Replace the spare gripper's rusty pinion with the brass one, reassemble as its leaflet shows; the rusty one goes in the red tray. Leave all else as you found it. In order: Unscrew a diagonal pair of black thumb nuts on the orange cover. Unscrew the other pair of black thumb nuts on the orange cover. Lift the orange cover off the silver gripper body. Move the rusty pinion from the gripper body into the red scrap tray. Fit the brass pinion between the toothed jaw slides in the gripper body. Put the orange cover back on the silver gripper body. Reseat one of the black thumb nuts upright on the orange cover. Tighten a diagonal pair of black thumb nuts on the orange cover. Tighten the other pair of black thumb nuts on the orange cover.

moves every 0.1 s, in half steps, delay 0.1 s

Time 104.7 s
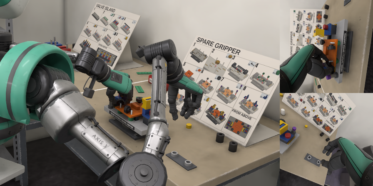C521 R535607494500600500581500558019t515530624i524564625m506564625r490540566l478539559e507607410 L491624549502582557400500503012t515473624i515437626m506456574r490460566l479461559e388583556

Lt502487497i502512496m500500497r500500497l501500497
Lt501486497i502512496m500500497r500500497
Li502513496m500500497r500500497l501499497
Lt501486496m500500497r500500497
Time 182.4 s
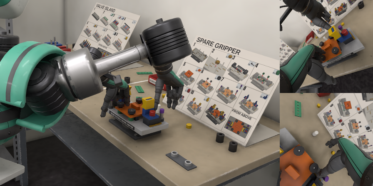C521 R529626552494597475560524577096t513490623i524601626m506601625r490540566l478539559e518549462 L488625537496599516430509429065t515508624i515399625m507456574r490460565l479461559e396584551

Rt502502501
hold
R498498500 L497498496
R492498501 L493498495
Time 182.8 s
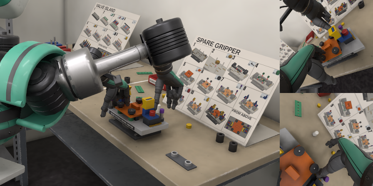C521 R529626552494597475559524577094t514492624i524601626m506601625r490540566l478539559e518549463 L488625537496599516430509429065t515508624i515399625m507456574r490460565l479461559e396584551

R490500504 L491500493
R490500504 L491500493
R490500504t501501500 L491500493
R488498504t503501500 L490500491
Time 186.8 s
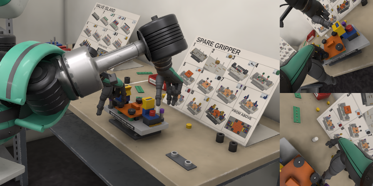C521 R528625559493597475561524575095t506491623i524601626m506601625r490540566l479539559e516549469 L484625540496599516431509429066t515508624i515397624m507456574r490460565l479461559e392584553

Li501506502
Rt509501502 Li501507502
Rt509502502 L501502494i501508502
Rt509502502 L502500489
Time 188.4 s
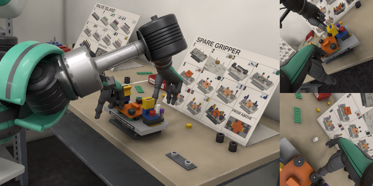C521 R528625559492597475561524576093t516493625i524601626m506601625r490540566l479539559e516548469 L483625533496599516430509429059t515508624i516410628m507456574r490460565l479461559e394584552

L489498498i499491498e495490505
L490498500i499490498e493492505
L490498504i500491498e491490508
Rt504503501 L489500508i500492498e491490508
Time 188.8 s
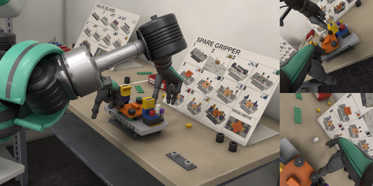C521 R528624559492597475561524576093t516493625i524601626m506601625r490540566l479539559e516548469 L481625533496599516430509429062t515508624i516404627m507456574r490460565l479461559e392582553

L489500510i499492498e491492508
L492500512i498492498e491492508
Rt503503500 L494500513i498492497e493496505
L496498515i498492497
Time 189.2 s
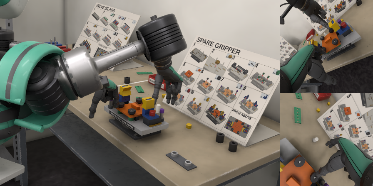C521 R528625559492597475561524576093t516493625i524601626m506601625r490540566l479539559e516549469 L479626534496599516430508429063t515508624i516402626m507456574r490460565l479461559e390581555

L497498517i498491497
L499500516
L501498518i498488496
L503500520
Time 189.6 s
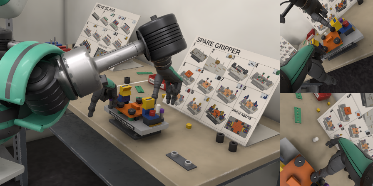C521 R528625558493597475561524576093t516493624i524601626m506601625r490540566l479539559e516548469 L478625536496599515430508429062t515508624i515405627m507456574r490460565l479461559e389581556

Rt503502501 L506500521i498486495
L508500523i498484494
L512500522i498481493
L514502522i498478492
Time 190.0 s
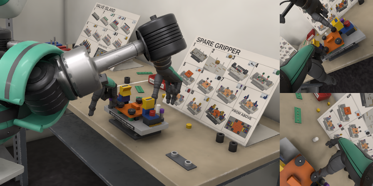C521 R528624558493597475561524576092t516494624i524601626m506601625r490540566l479539559e516548469 L479625537496599515429508430060t515508624i516409628m507456574r490460565l479461559e388581556

L516502522i498475491
R503504504500500500500 L500502502500500500500i498472490
Rt502500500 Li499469489
Li500474490
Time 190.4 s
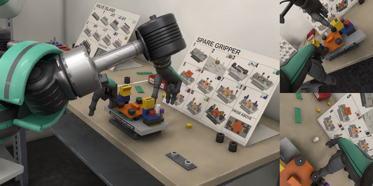C521 R528624559493597475560524576093t516493624i524601626m506601625r490540566l479539559e516548469 L478625538496599516430508429066t515508624i512396624m507456574r490460565l479461559e388581556

Li503485493
Li503501501
Rt502503501 Li501513506
R500492502 L503494504i501516507
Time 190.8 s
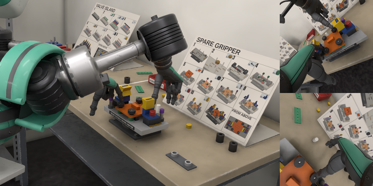C521 R528625559493597475561524576094t516492624i524601626m506601625r490540566l479539559e516548469 L479625538496599516430509429071t515507624i514386620m507456574r490460565l479461559e389581556

R506466509t501503501 L513478516i501516506
R510436511500500500500t500502501 L520456523i501513505
R504414497t498499500 L515430516
R493410473 L501416508i500501500e502458500
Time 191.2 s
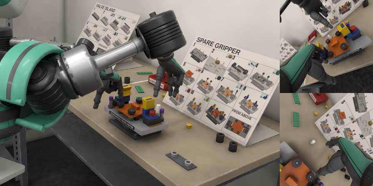C521 R529613560492597475561524576092t516494625i524601626m506601625r490540566l479539559e515545468 L483617542496599515430508429063t515507624i515403626m507456574r490460565l479461559e390578555

R486422439 L484412515i500497499e487456508
R480440416 L472420525e474464514
R479452412 L466432530e470472515
R481456422 L469442532
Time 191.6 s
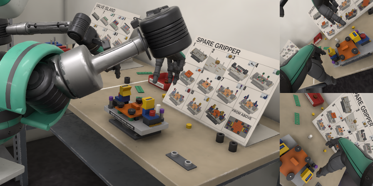C521 R526599545493597476561524576093t515493625i524601626m506601625r490540566l478539559e517542452 L478600546497599515430509429063t515508624i515403626m507456574r490460565l479461559e385570558

R486466438 L474456527i500496499
R489478455498500500500 L481470517
R494490479 L491484510
R499496494
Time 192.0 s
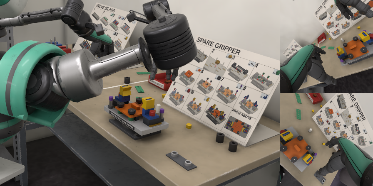C521 R524594535493597476561523576093t515493625i524601626m506601625r490540566l479539559e518544443 L474593550497599515430509429065t515508624i515400626m507456574r490460565l479461559e382567559

hold
hold
hold
hold
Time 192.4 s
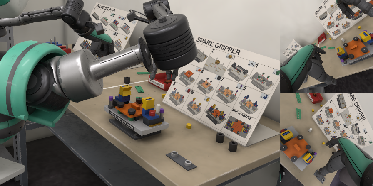C521 R524594535493597475561524576093t515493625i524601626m506601625r490540566l479539559e518544442 L474593551496599515430508429065t515508624i515399625m507456574r490460565l479461559e382567559

hold
hold
hold
hold
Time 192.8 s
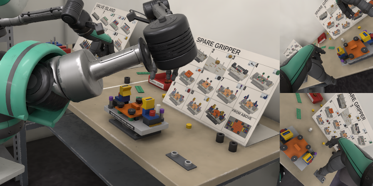C521 R524594535492597475561524576093t515493625i524601626m506601625r490540566l479539559e518544442 L474593551496599515430508429065t515508624i515399625m507456574r490460565l479461559e382567559

hold
hold
hold
hold
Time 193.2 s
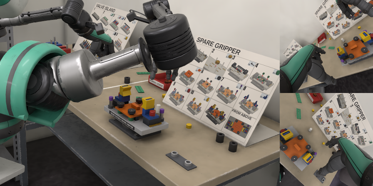C521 R524594535492597475561524576093t515493625i524601626m506601625r490540566l479539559e518544442 L474593551496599515430508429065t515508624i515399625m507456574r490460565l479461559e382567559

done
